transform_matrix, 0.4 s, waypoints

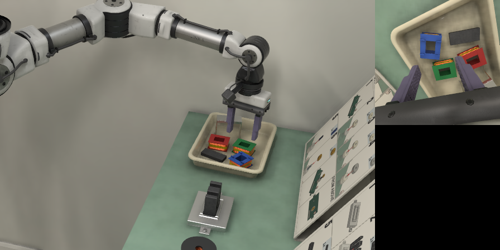R 855 -91 96, -1 0 -100, -66 76 0, 59. Camera 149 -1298 921, 36 78 -51, 92 -37 7
matrix: -0.755 -0.655 -0.005 0.855 -0.655 0.755 -0.001 -0.091 0.004 0.003 -1.000 0.096; gripper: 0.059

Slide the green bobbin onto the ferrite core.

matrix: -0.755 -0.655 -0.004 0.886 -0.655 0.755 -0.001 -0.061 0.003 0.002 -1.000 0.073
